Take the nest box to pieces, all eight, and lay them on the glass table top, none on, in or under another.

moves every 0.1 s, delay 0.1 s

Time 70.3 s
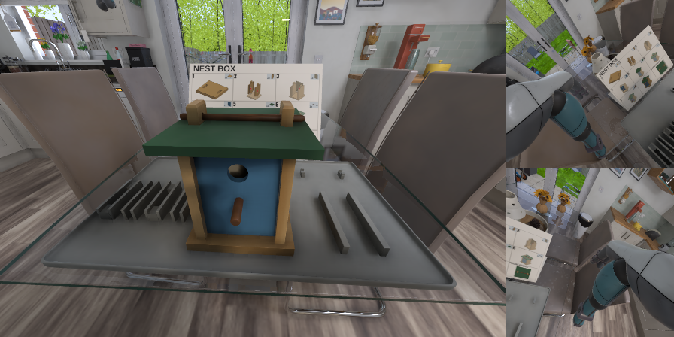C530 R588463342500600500535500594119t521486652i530630654m506630655e628492257 L418469360500600500466500406119t521513652i530370654m506370654e358508300 E520530

hold
R500498500 L500498500
R499493499e499494499 L500493499e500494498
R499486498e498487498 L499487498e499487497
R499479497e497481497 L499480497e499481496
R499474497e496477497 L499475497e500477497
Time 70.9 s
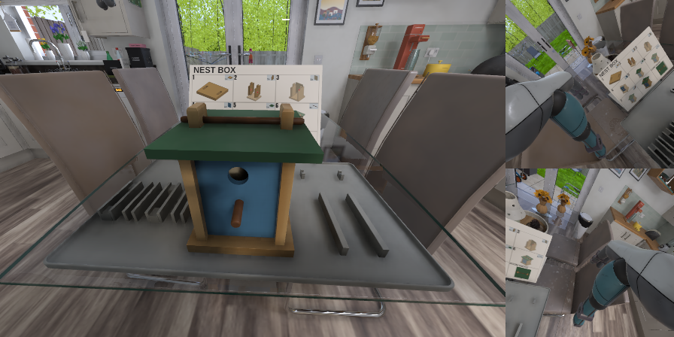C530 R588463343500600500535501594119t521486652i530630654m506630655e628491257 L418469360500600500466500406119t521513652i530370654m506370654e359508300 E520530

R499471498501500500500e494475498 L500471498501500500500e503474498
R500469500e492474499 L500469500e505473501
R500471500e492475499 L500470500e505474500
R500477500e494479499 L500477500e502478499
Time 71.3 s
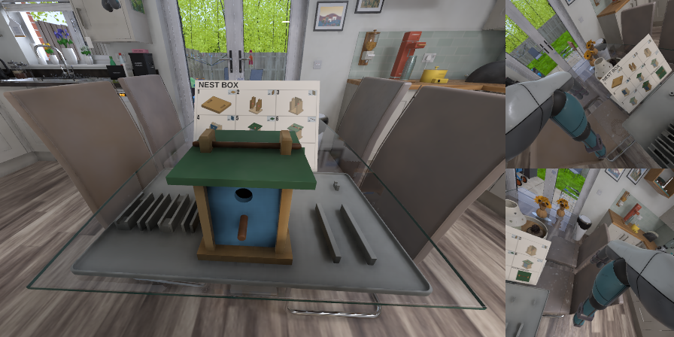C530 R589463346500600501535500594119t521486652i530630654m506630655e627493260 L419468363501600501466501406119t521513652i530370654m506370654e361509303 E520530

R500478500e495480499 L500478499e501478498
R500477500e495478498 L500477500e501477498
R500476500e495477498 L500476500e502476498
R500477500e495478498 L500478500e501477498
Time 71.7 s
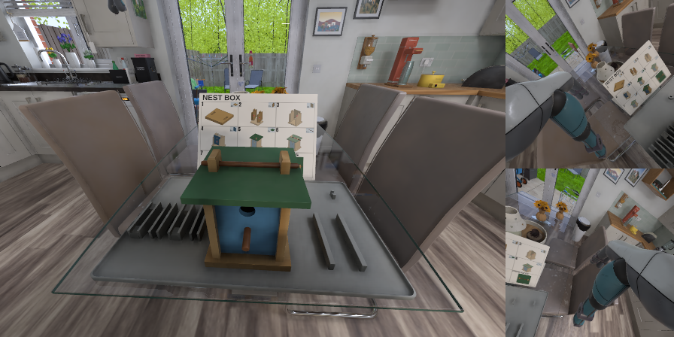C530 R591464349500600501535500594119t521486652i530630654m506630655e626495263 L420469366501600501466501406119t521513652i530370654m506370654e363510306 E520530

R500476501e494477498 L500476501e502476498
R500480501e495481499 L500479501e501479498
R500480500e495481499 L500479501e502479499
R500480501e495481499 L501480501e501480499
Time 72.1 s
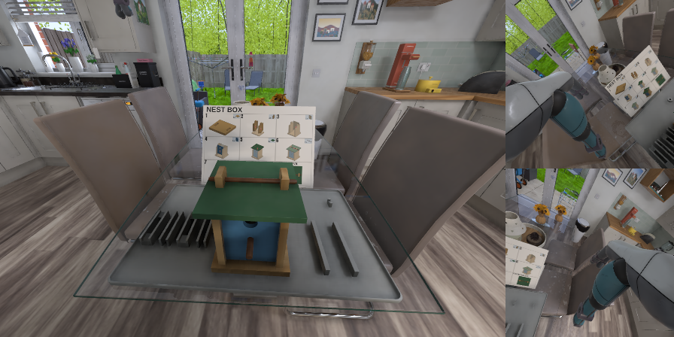C530 R592465352500600500535500594119t521486652i530630654m506630655e625497266 L421471370500600500466501406119t521513652i530370654m506370654e365512309 E520530

R500479501e495479499 L501479501e501478498
R501478501e494479499 L501478500e501477499
R501479501e495480499 L500479501500500500500e502478499
R501481501e495481500 L500481501e502480499
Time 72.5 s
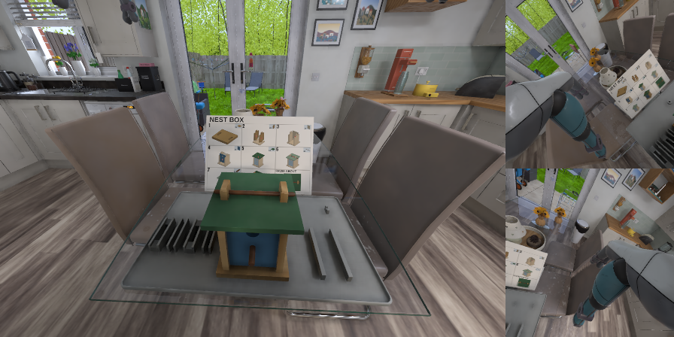C530 R593467356500600500535500594119t521486652i530630654m506630655e624499268 L423473373500600500466500406119t521513652i530370654m506370654e367514311 E520530

R501485502e496484500 L500484502e500483499
R500490502499500500500e499487499 L501489502e498485497
R500496502 L501495502
L500500501
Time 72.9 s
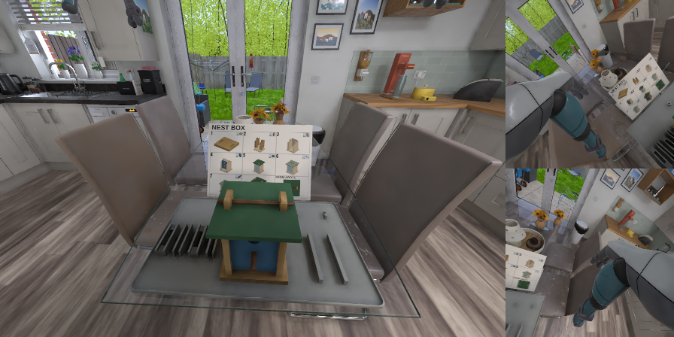C530 R594470359500600500535500594119t521486652i530630654m506630655e623501270 L424475376500600500466500406119t521513652i530370654m506370654e368515313 E520530

L500501501499500500500
hold
hold
hold
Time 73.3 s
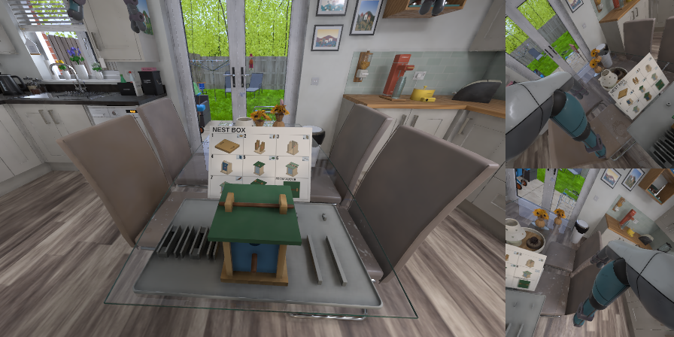C530 R595471359500600499535501594119t521486652i530630654m506630655e623502271 L424477377500600499466499406119t521513652i530370654m506370654e368516313 E520530

L499499499 B499499503
B493496515
B485490533
B478483551
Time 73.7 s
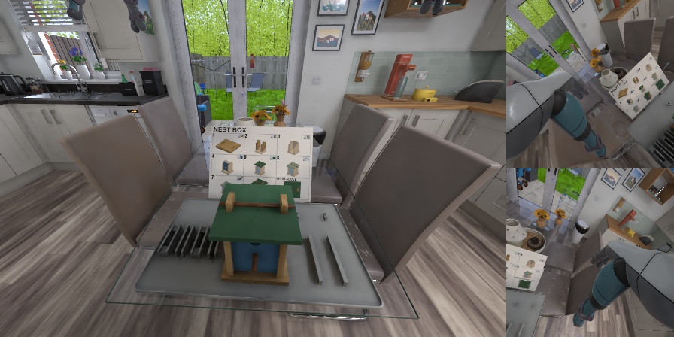C530 R595471359499600500535501594119t521486652i530630654m506630655e623502270 L424477377500600499466499406119t521513652i530370654m506370654e368516312 E520530

B473479562
B471478567
L501499498 B472479563
B477483552
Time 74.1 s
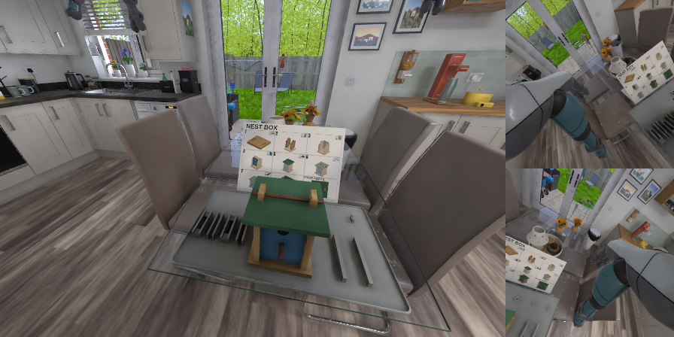C530 R594471359500600499535501594119t521486652i530630654m506630655e624502271 L424476377500600499466500406119t521514652i530370654m506370654e369516313 E520530

B485489534
B494496515
hold
hold
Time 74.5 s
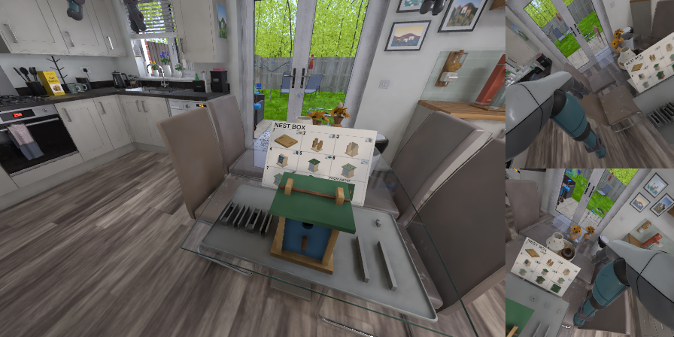C530 R594471359500600500535500594119t521486652i530630654m506630655e624502272 L424476377501600500466500406119t521514652i530370654m506370654e368517314 E520530

hold
hold
hold
hold
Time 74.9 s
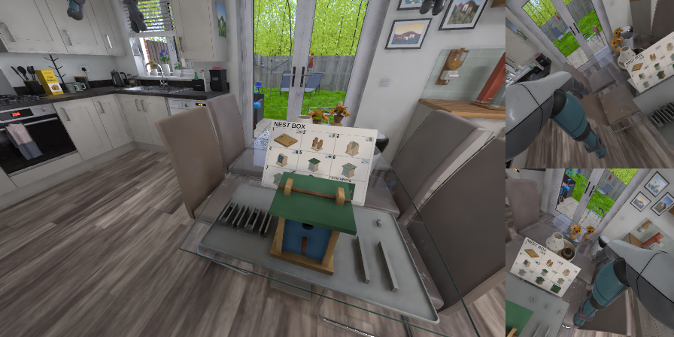C530 R595471359500600499535501594119t521486652i530630654m506630655e623502270 L424477377500600499466499406119t521514652i530370654m506370654e368516313 E520530

hold
hold
hold
hold
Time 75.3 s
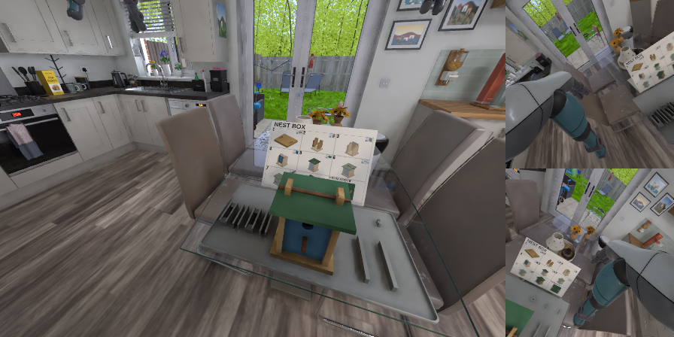C530 R594471359500600500535501594119t521486652i530630654m506630655e623502271 L424477377500600499466500406119t521514652i530370654m506370654e368516313 E520530

E490508
E467526
E439548
E423561
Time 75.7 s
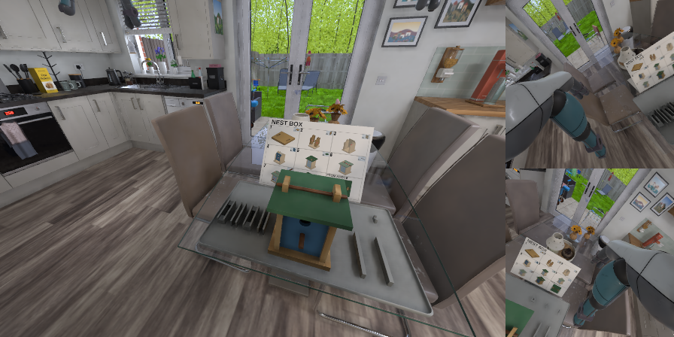C531 R590470362500600500532501595119t521486652i530630654m506630655e622502275 L419476374500600499469500405119t521514652i530370654m506370654e366516309 E518532

E430556
E454537
hold
hold
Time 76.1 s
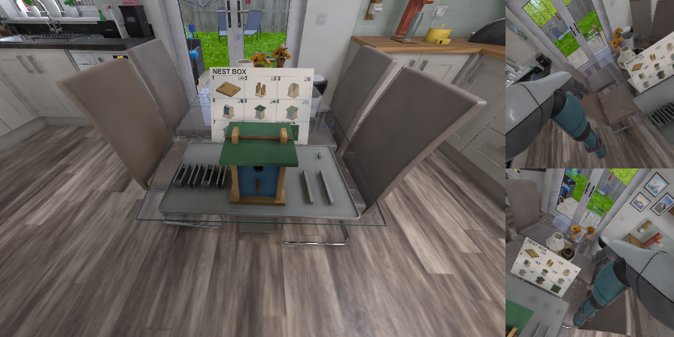C544 R549465384500600499504501600119t521486652i530630654m506630655e604496308 L381471348501600500496500400119t521514652i530370654m506370654e348510270 E502545

hold
hold
hold
hold
R494511495t500502501i500498501m500497500e510502496 L507508501502504498500t500498501i500502501m500503500e494505491
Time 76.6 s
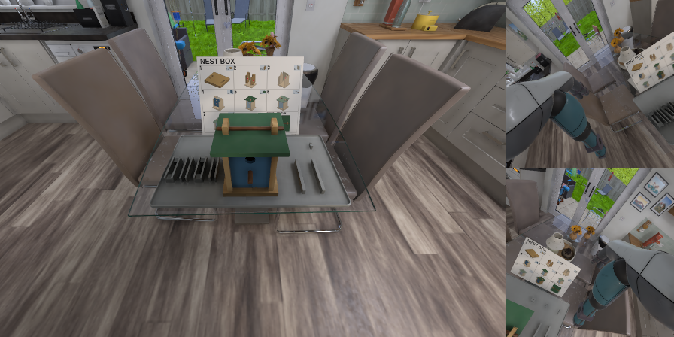C545 R544465385500600499501501600119t521486652i530630654m506630655e601496312 L378470345501600500499500400119t521514652i530370654m506370654e347510266 E500546

R487524489t500506501i500494501m500494500e520504492 L516517502505508496500t500494501i500506501m500506500
R482536484t500509501i500491501m500491500e529504487 L524527503507511494500t500491501i500509501m500509500
R478540481t500510501i500490500m500490500e530499484 L529532504509514492500t500490501i500510500m500510500
R477544480t500510500i500490500m500489500e530494481 L532535505510516490500t500490500i500510500m500511500
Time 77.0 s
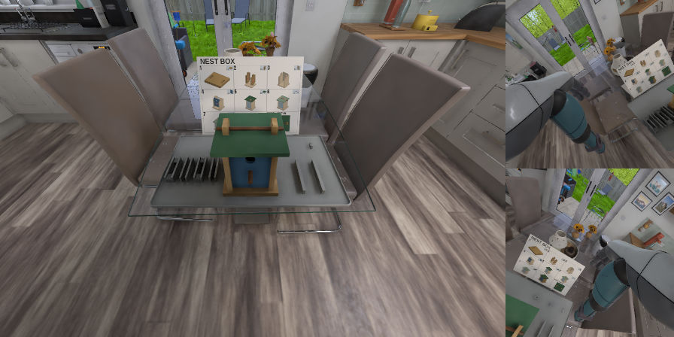C545 R539475381500600500501500600107t522494653i530621655m506623654e607497309 L385477346506600506488507401107t522506653i530379655m506377654e343514262 E500546

R476546479t500510500i500490500m500489500e526499484 L533536504510516490500t500490500i500510500m500511500
R476546479t500511500i500490500m500489500e516510494 L533536504510516490500t500489500i500510500m500511500
R477546480t500511500i500490500m500489500e509518501 L533537505510516490500t500489500i500510500m500511500
R476546481t500511500i500490500m500489500e506522504 L533537506510516489500t500489500i500510500m500511500
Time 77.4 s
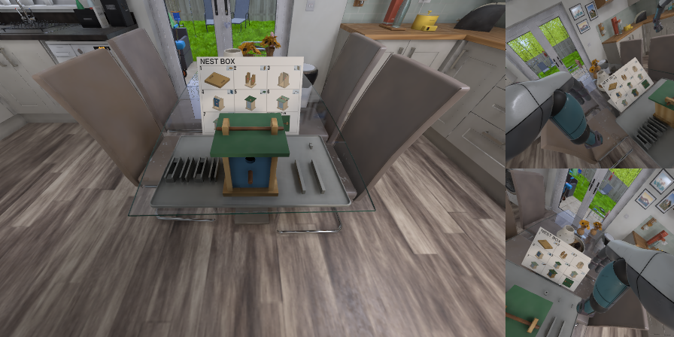C545 R529493373500600500501500600081t522507653i530608655m506609654e617497304 L399491348520596517469523408080t522493653i530392655m506392654e337526252 E500546

R476546480t500510500i500489500m500489500e502519505 L533538506509516489500t500490500i500511500m500511500
R476544479500499500500t500510500i500489500m500489500 L533536505510516490500t500490500i500511500m500511500
R477545480t500509500i500489500m500489500 L533537505510517490500t500491500i500511500m500511500
R477545480t500509500i500489500m500489500 L533537506510517490500t500491500i500511500m500511500
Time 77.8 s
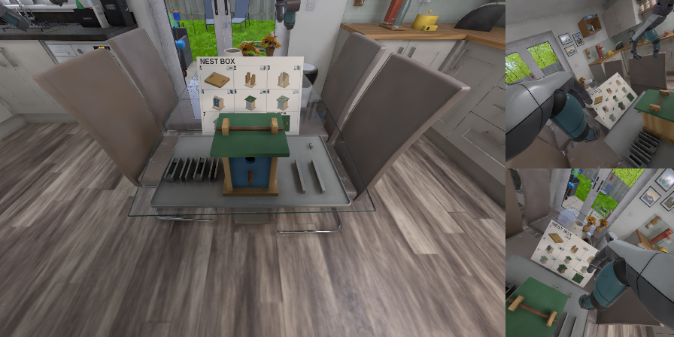C545 R520511365500600501501499600054t522520653i530594655m506594655e618505305 L413505351536590524454539421054t522480653i530406655m506406654e334533241 E500546

R476545481t500509500i500489500m500489500e496517507 L533538507510516490500t500491500i500506500m500505500
R476545480t500510500i500494500m500495500e495516507 L533538507510516490500t500501500i500502500m500501500e499511494
R476545480t500508500i500495500m500495500e493517508 L533538506510516490500t500493498i500507498m500504499e501515501
R477543481t500506498i500493498m500496499e491517508 L533536506510516490500t500499500i500501500m500502500e503520508
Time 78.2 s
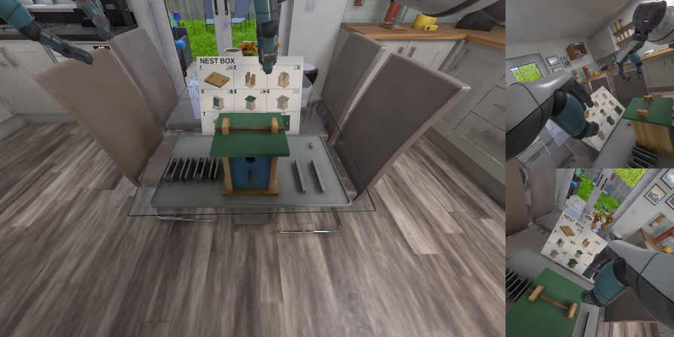C545 R510529357500600501501499600032t522531654i530583655m506583655e617512308 L426519353552582526443555439040t522473653i530414655m506413655e333538237 E500546

R477542483t500500499i500498500m500499500 L533538507509516490500t500499500i500501500m500501500e506529516
R478536487t500499500m499500500 L533537508509516490500t501491498i500505499m500502499e510533523
R479532491t500509499i500495499m500497499 L533538508510516491500t500499500i500499500m500499500
R481526496t500499501i500501500m500499500 L533537507510516491500t500498500i500501500m500501500
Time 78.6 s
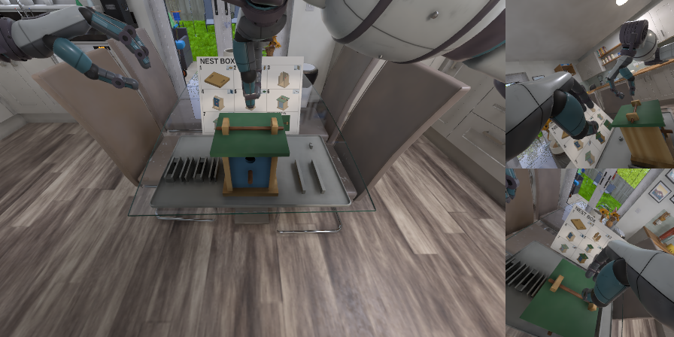C545 R501545351500600500501500600027t522534653i530580655m505581654e613518312 L440533356567571523440569460029t522467652i530419654m506416654e335548242 E500546

R484521498t500499500i500501500 L533537506510515490500t499503501i500496501m500499501e526563531
R490512500t500497501i500504501m500502501 L533537500510513489500e528568522
R496505500 L531537493510510488500e530570510
L525532482510505487500
